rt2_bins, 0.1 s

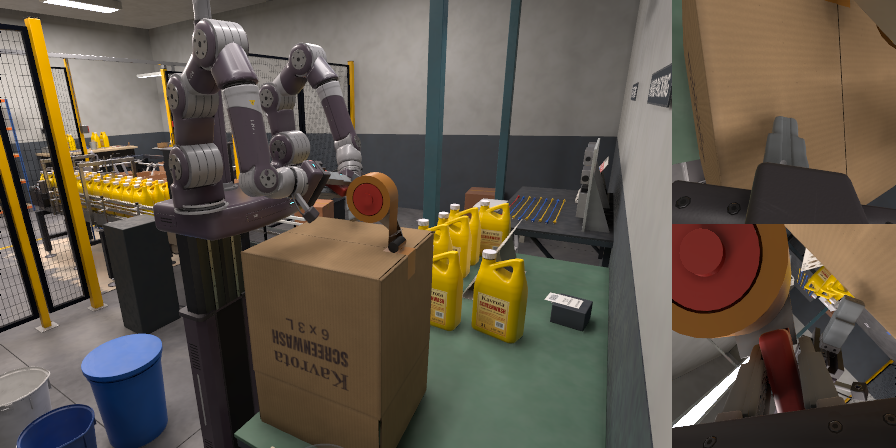R 374 -39 621, 31 93 -21, -56 0 -83, 29. L 355 64 520, 35 -51 -78, -27 -86 44, 0. Base. Camera 837 -846 806, -49 82 -29, 86 50 -3

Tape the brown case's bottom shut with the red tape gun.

0 127 128 127 128 126 128 254 129 128 126 128 128 128 255 128 128 128
